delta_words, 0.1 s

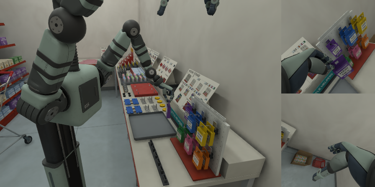R 91 -31 375, 0 100 0, 96 0 -28, 81, tips 13 -10 103, 18 89 104, 3 89 105, -11 90 102. L 171 420 913, 8 96 -25, -99 10 5, 0, tips 13 -33 104, 20 -44 106, 5 -44 106, -8 -35 49. Base. Camera 1523, 0 38 93, 100 0 0

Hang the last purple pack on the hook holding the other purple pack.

R left 1 near 1 L right 29 up 2 near 28 ccw 9t500494498i499503499m500504498r500501500 B500500500
